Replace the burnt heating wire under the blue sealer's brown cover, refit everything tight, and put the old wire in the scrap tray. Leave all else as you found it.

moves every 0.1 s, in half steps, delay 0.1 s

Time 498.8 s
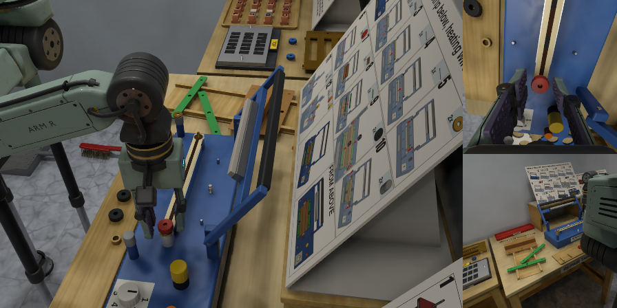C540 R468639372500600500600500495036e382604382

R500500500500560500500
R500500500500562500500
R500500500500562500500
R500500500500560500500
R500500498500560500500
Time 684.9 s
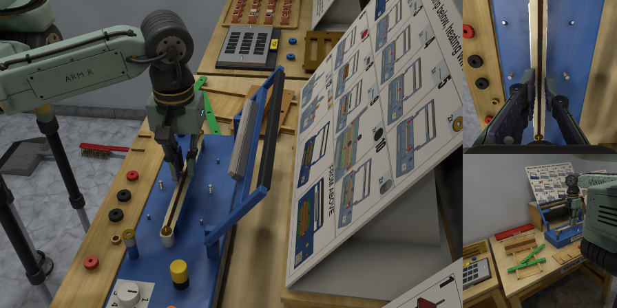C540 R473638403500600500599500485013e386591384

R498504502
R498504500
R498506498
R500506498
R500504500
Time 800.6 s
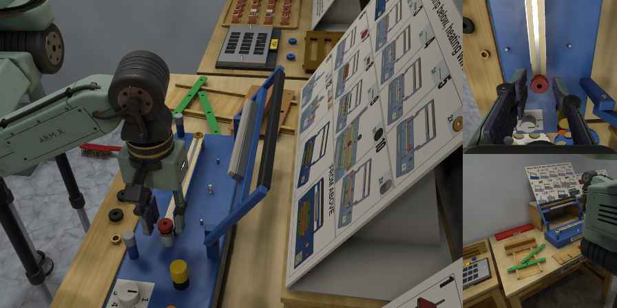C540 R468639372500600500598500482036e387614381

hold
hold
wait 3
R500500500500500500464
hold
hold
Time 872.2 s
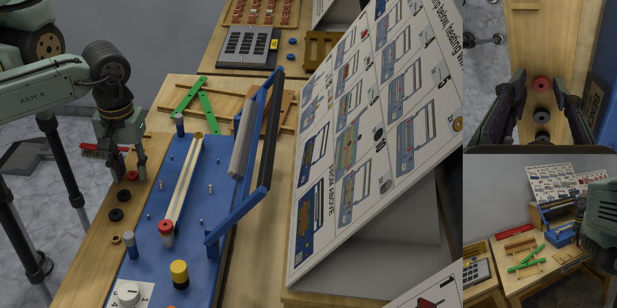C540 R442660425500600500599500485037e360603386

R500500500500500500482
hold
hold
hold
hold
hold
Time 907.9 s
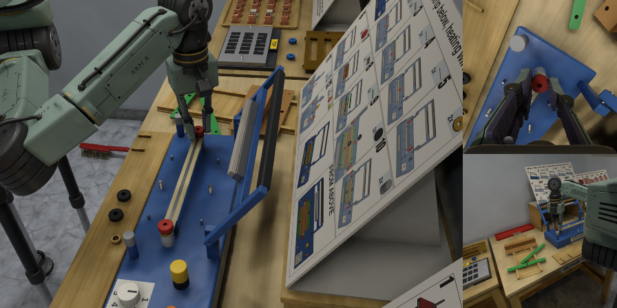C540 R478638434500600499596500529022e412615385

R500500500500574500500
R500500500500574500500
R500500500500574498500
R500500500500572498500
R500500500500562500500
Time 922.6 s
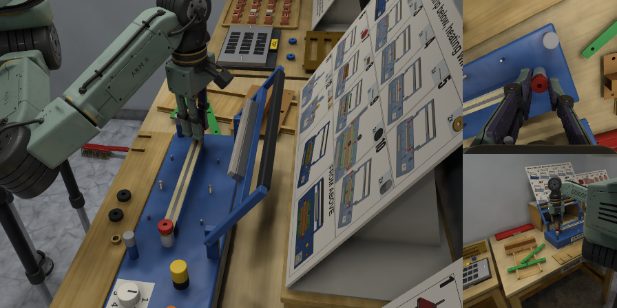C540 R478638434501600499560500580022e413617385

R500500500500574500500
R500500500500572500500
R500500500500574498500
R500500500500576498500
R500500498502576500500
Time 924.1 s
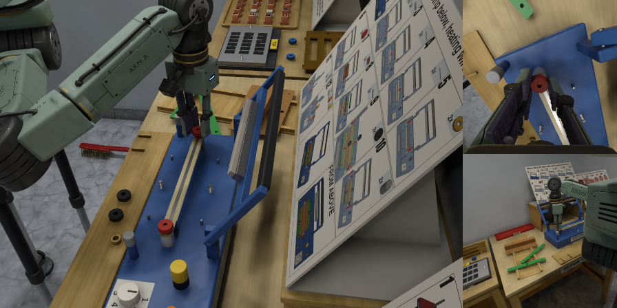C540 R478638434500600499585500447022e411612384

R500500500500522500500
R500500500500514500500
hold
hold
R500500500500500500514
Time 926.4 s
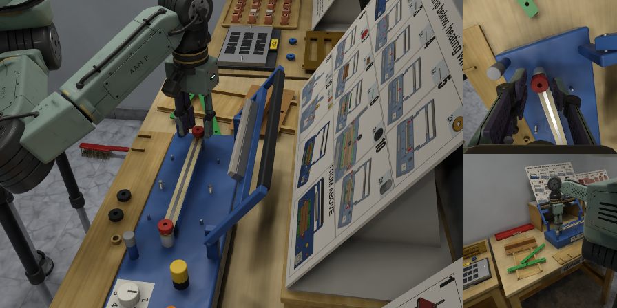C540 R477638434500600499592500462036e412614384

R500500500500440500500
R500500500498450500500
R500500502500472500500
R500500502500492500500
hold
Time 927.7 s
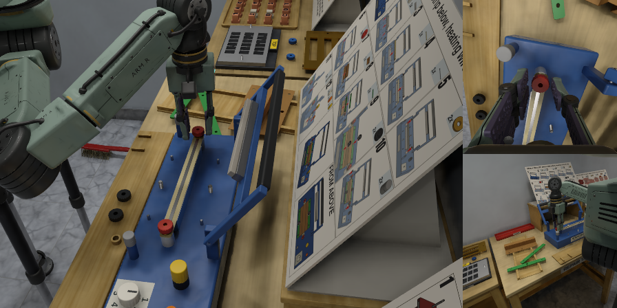C540 R477638434500600499600500502028e413617385

hold
hold
hold
hold
R500500500
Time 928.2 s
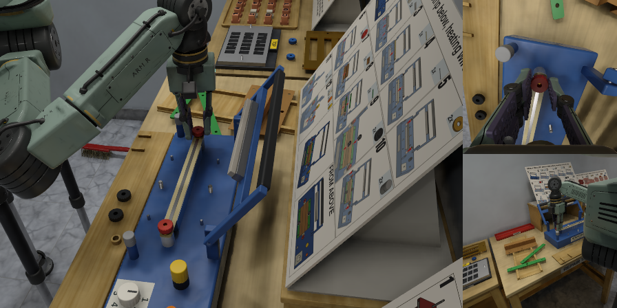C540 R478638434501600499600499502023e413617385

hold
hold
hold
hold
hold
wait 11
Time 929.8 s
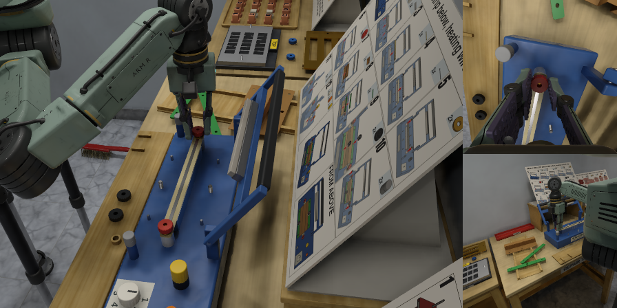C540 R478638434500600499600500502022e413617385

hold
R500500500500504500500
R500500500500512500500
R500500500500518500500
R500500500500522500500
R500500500500524500500
R500500500500522500500
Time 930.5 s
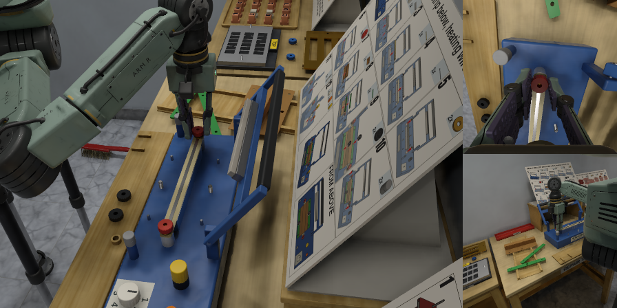C540 R478638434500600499600500491022e413617385

R500500500500522500500
R500500500500524500500
R500500500500524500500
R500500500500522500500
R500500500500522498500
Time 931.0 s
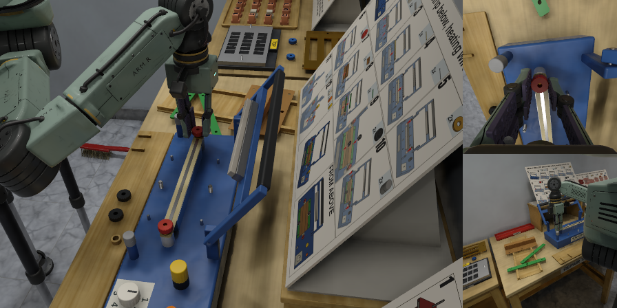C540 R477638434500600499596500472023e413616385

R500500500500524498500
R500500500500522500500
R500500500500516500500
R500500500500512500500
R500500500500510500500
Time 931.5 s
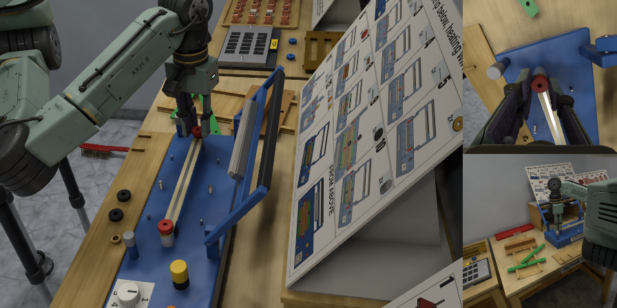C540 R477638434500600499590500457022e413616385

R500500500500510500500
R500500500500510500500
R500500500500510500500
R500500500500510500500
R500500500500510500500
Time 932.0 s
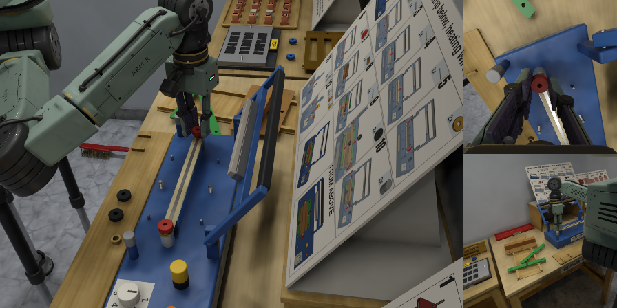C540 R477638434500600499587500451022e413616385

R500500500500498500500
hold
hold
hold
hold
R500500500500500500515
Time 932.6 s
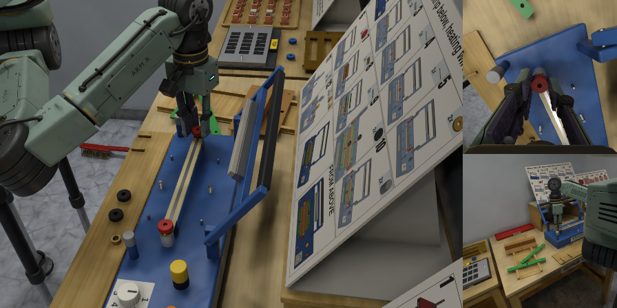C540 R478638434500600499586500450022e413616385

R500500500500500500513
hold
hold
hold
hold
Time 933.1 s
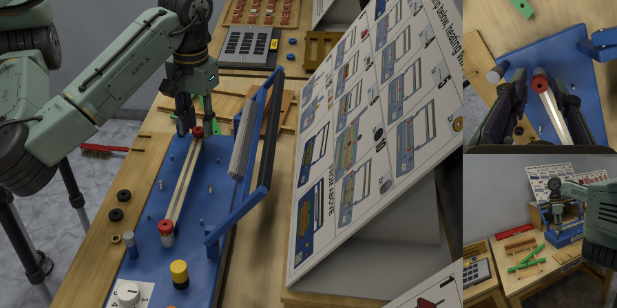C540 R478638434500600499586500450036e413616385

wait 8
R500500500500492500500
R500500500500474500500
R500500500500458500500
R500500500500452500500
R500500500500450500500
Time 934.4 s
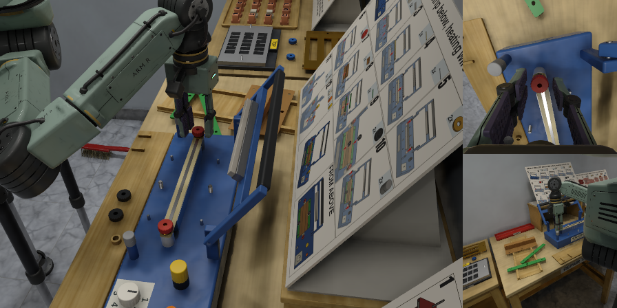C540 R478638434500600499595500470035e413617385

R500500500500450500500
R500500502500460500500
R500500502500478500500
hold
hold
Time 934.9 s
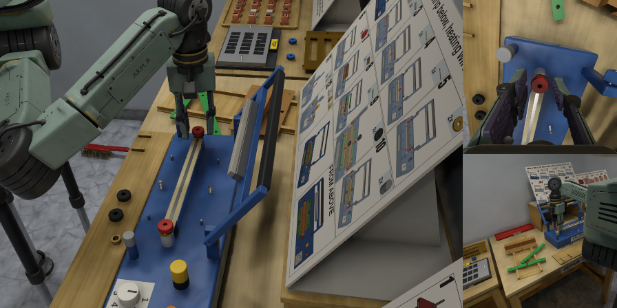C540 R477638434500600499600500503035e413618385

R498500500
hold
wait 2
R500500498500500500464
hold
R500500500
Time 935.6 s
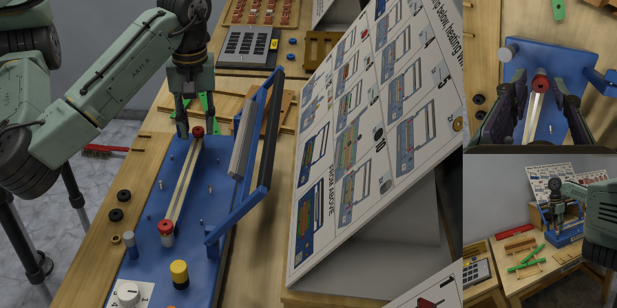C540 R477638434500600499600500503034e413618385

hold
hold
hold
R500500500
hold
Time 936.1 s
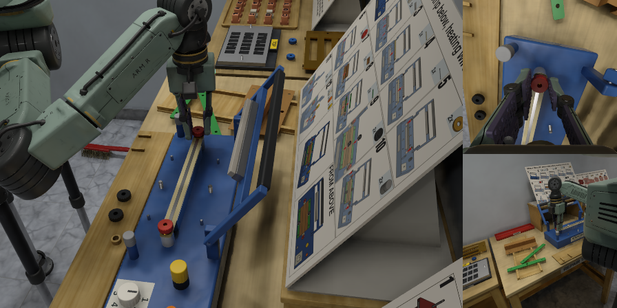C540 R478638434501600499600499503023e413618385

hold
hold
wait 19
R500500500500502500500
R500500500500510500500
R500500500500520500500
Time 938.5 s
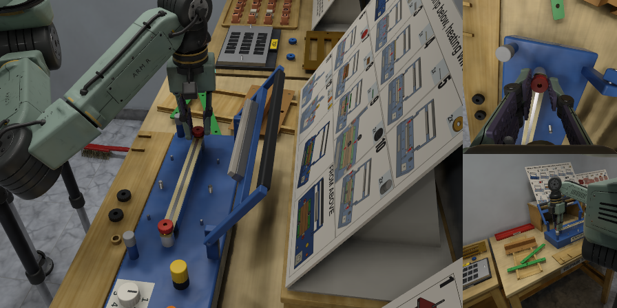C540 R478638434500600499600500502022e413618385

R500500500500524500500
R500500500500524500500
R498500500500522500500
R498500500500520500500
R500500500500516500500
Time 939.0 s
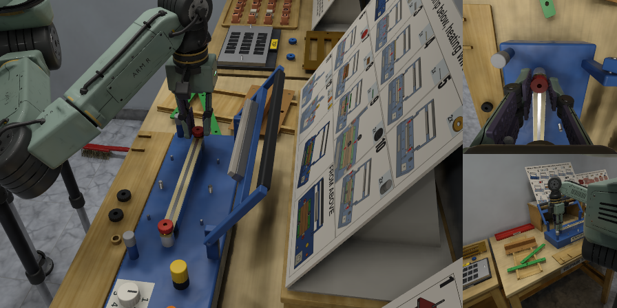C540 R478638434500600499599499484022e413617385

R500500500500512500500
R500500500500510500500
R500500500500508500500
R500500500500508500500
R500500500500510500500
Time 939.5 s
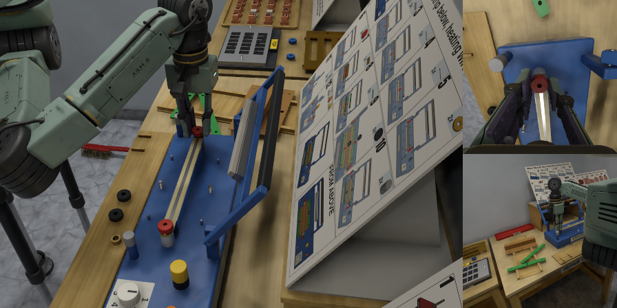C540 R478638434500600499597499475022e413617385

R500500500500510500500
R500500500500508500500
R500500500500498500500
hold
hold
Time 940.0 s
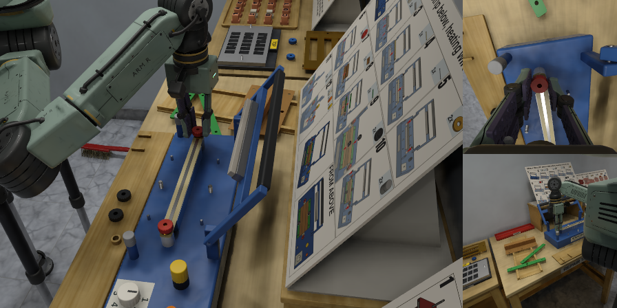C540 R478638434500600499596500471022e413617385

hold
hold
R500500500500498500515
R500500500500498500513
hold
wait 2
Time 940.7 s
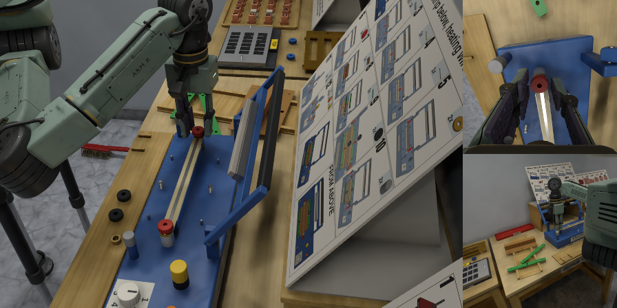C540 R478638434500600499596500472034e413617385

hold
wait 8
R500500500500500500484
hold
hold
hold
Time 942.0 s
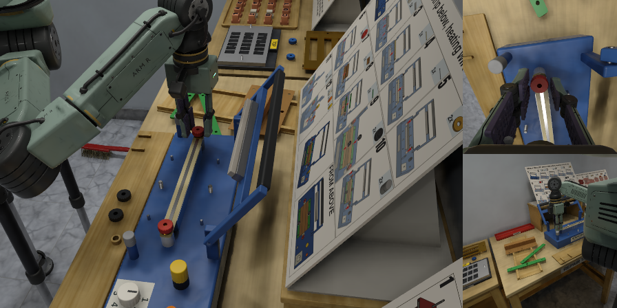C540 R478638434500600499596500472025e413617385

hold
hold
R500500500500500500496
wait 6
R500500500500510500500e489478495
R500500500500518500500e483458494
R500500500500522500500
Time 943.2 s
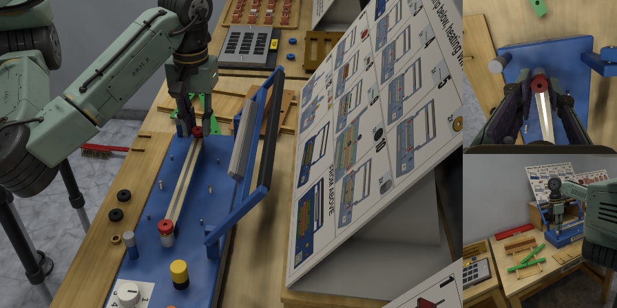C540 R478638434500600499595500470023e412615385

R500500500500494500500e506516501
hold
hold
hold
hold
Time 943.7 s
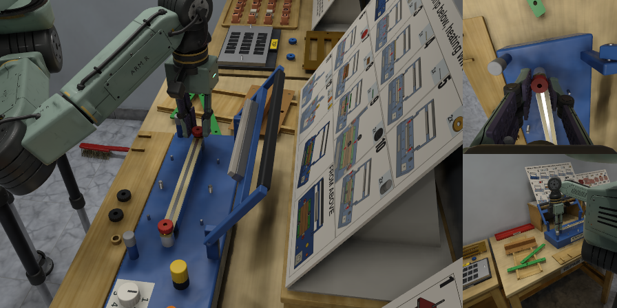C540 R478638434500600499595500468023e412615385

hold
R500500500500498500490
hold
hold
hold
hold
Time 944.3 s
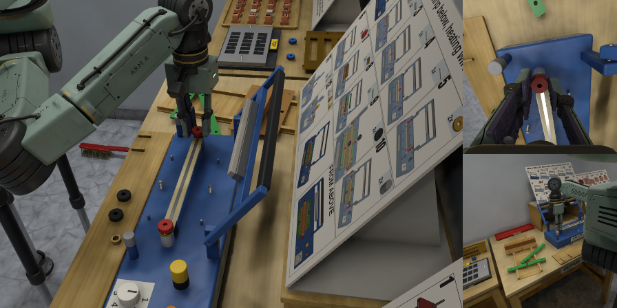C540 R478638434500600499595500469023e412615385

hold
hold
hold
R500500500500494500500e498492500
R500500500500488500500e494482499
R502500500500486500500e492480498
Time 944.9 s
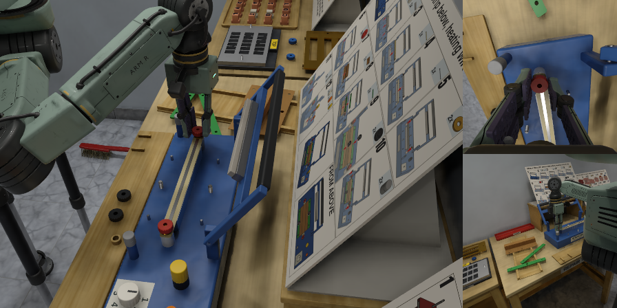C540 R478638434500600499596500471022e412614384

R500500500500486500500e492482498
R500498500500486500500e492482498
R500498500500484500500e490480498
R500498500500484500500e490482498
R500500500500484500500e490482498
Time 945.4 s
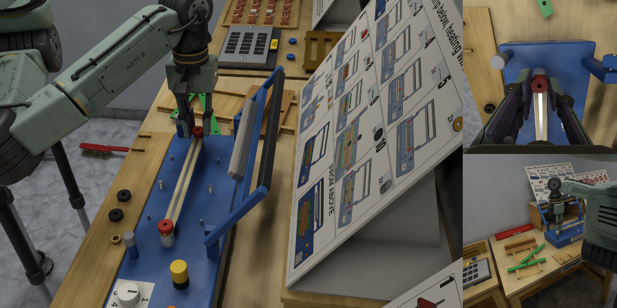C540 R478638434500600500599500483022e409609384

R500500500498484500500e490480498
R500498500500486500500e492482500
R500498500500486500500e492484500
R500498500500486500500e492482500
R498498500500484500500e490480500
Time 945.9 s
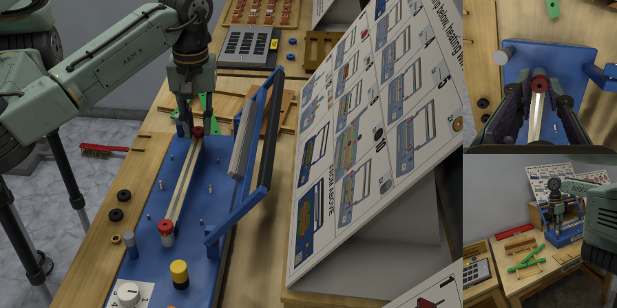C540 R478638434500600499600500495022e407604384

R498498498500484500500e490482500
R498498498500484500500e492482500
R500498498498486500500e494480501
R500498500498486500500e493480503
R500498498500484500500e491482502
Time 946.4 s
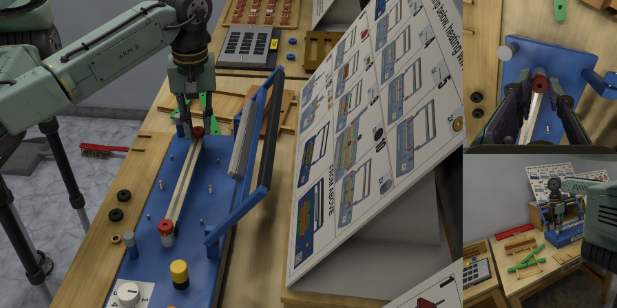C540 R478638434500600499600500507022e405599384

R500500498500484500500e491482502
R500500498500486500500e494484501
hold
hold
hold
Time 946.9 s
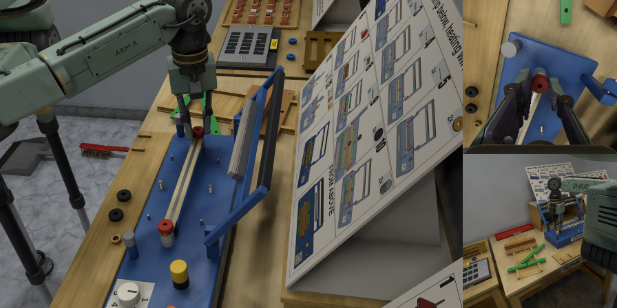C540 R478638434500600500599500517022e404594385

R500500498498486500500
R500500498498476500500e493486503
R500500498500472500500e489472506
R498500498500470500500
R500500498498470500500
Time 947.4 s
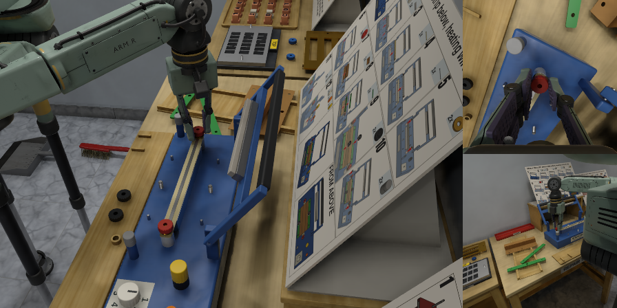C540 R478638434500600500595500532022e402592385

R500500498498472500500e502506498
R500500498500472500500
R500500498500470500500
R500498500498470500500
R500498500498470500500e502506498
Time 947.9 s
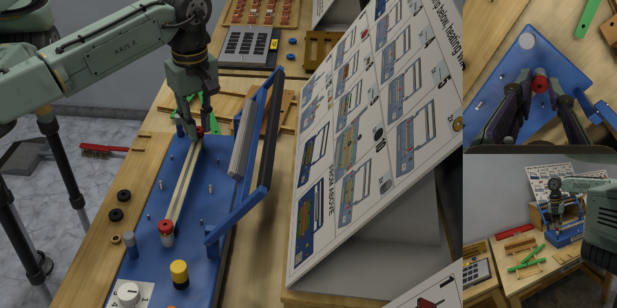C540 R478638434500600500584500555022e403594385

R500498500500472500500
R500498498500472500500e496488501
R500498498500472500500e489472504
R500498498500472500500
R500500498500472500500
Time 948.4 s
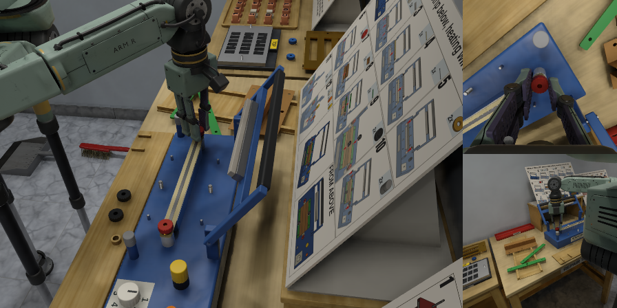C540 R477638434501600500567500574022e402592385

R500500498500472500500e500506498
R500500498500474500500
R500500498500474500500
R500500498500472500500
R500498498500472500500
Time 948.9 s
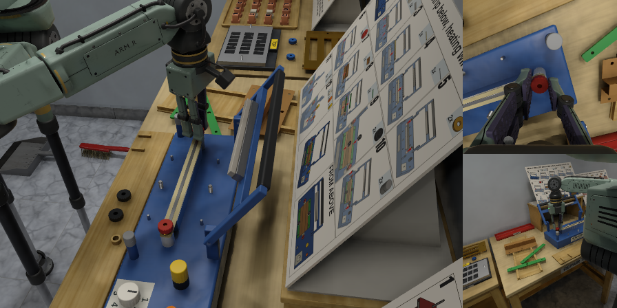C540 R477638434500600500546500589022e403594385

R500498498500474498500e500502500
R500498498500474498500e493484503
R500498498500474500500e491474504
R500498498500474500500
R500498498500474498500e498500500
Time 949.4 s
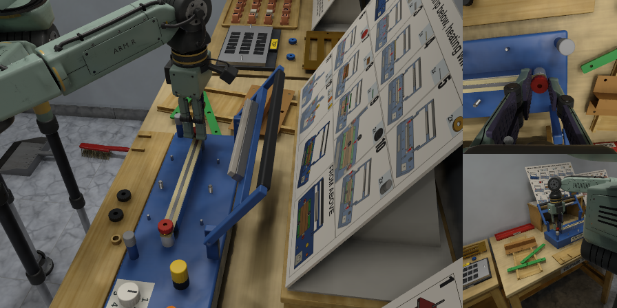C540 R477638434500600500523500597022e403592385

R500498498500474498500
R500500498500474500500
R503500497500476500500
R503500497500486500500
hold
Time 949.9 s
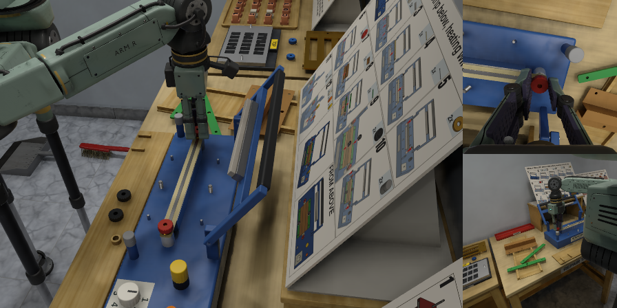C540 R477638434500600501499499600022e403594385

hold
hold
R500500500500500500500
hold
hold
hold
R500500500
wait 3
R500500500500500500515
R500500500500500500512
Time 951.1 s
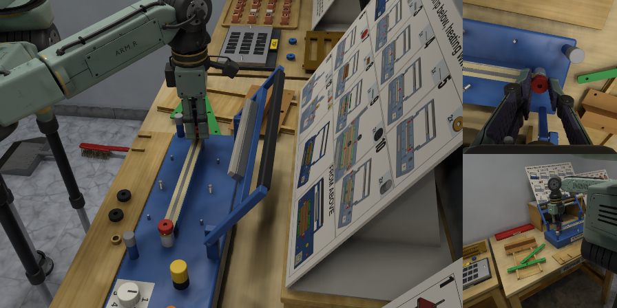C540 R477638434500600500498500600022e403594384

hold
hold
hold
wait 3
R500498500
R500496500
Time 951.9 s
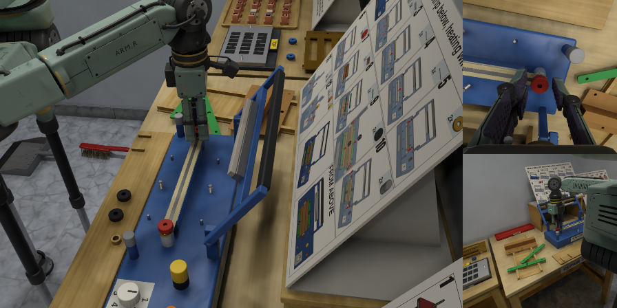C540 R477638434500600500498500600035e403594385

R500494500500500498500
hold
R500496500
R500494500
R500492500
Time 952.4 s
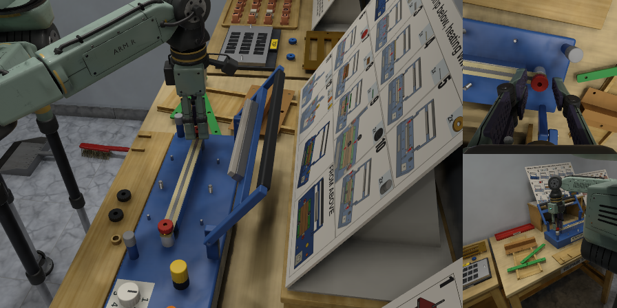C540 R477637434501600501498499600035e403594384

R500494500500502500500
R500494500500504500500
R500494500500508500500
R500494500500516500500
R500494498500524500500
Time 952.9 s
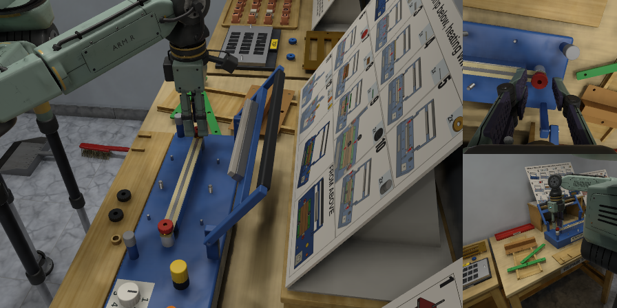C540 R477635434501600501503499600035e403593385

R501494496500530500500e495480503
R499496496500532500500
R499496494500532500500
R499496494500534502500
R500496492500534500500e493484505
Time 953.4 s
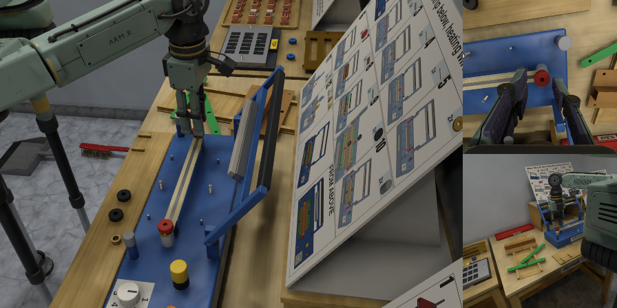C540 R477634433501600500532500595035e402589385

R500498492500534500500
R500500492500534500500
R500500492500536500475e491484504
R498500491500536500500
R498498491500536500500
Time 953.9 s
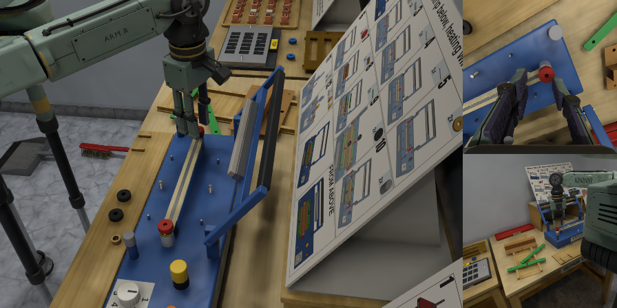C540 R477634430501600500562500579032e400586386

R500500492500534500500
R498500491500534500500e490482506
R498500491500536500500
R498500491500536500500
R498500491500536500500
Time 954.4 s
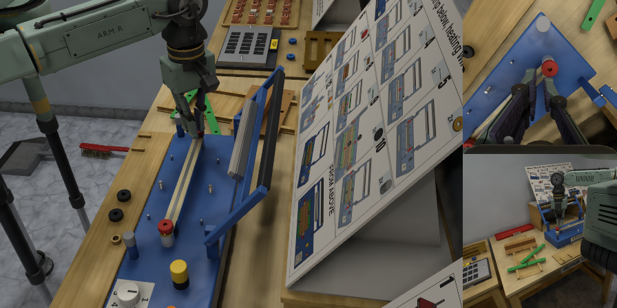C540 R477633428500600500584500554009e397582387

R498498491500536500500e490482506
R497498493500534500500
R498500491500534500500e498504500
R500502492500536500500e501520494
R500502492500536500500
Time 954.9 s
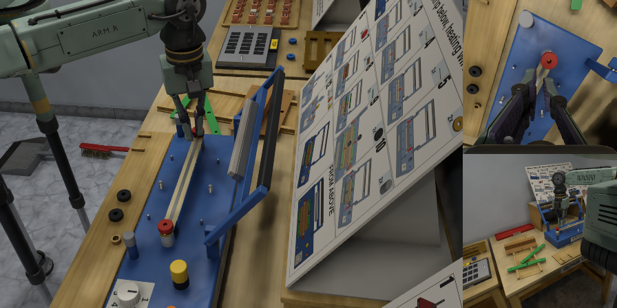C540 R476633426500600500597500522009e395580388

R500502492500532500500
R500504492500532500500
R499506494500532500500
R499506496500530500500
R498506498500518500500
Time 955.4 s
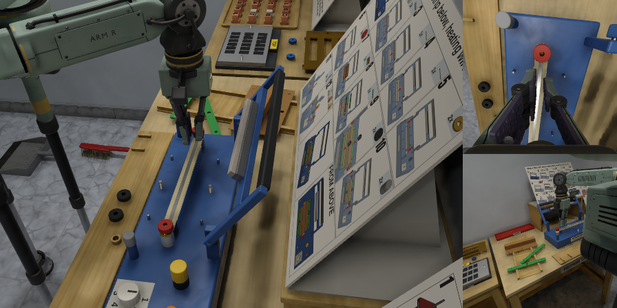C540 R476634424500600500600500491009e394580388

R498506500500508500500
R500506500
R500506500
R500506500
R500506500
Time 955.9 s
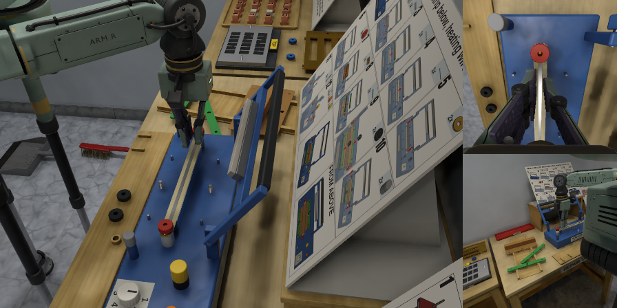C540 R476636424500600500599500485009e393580388

R500506500
R500506500e500494502
R500506500
R500504500
R500504500
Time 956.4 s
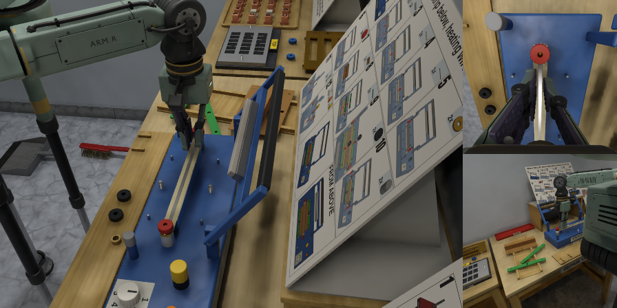C540 R476638424500600500599500485009e393580388

R500504500
hold
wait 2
R500502500
R500504502
R502506502
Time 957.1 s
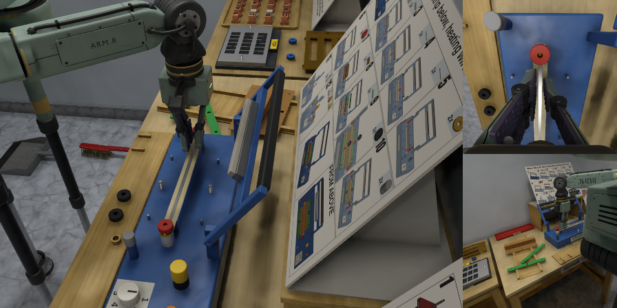C540 R476638424500600500599500485009e393581387

R502506500
R500506498
R500506498
R500506500
R500504500
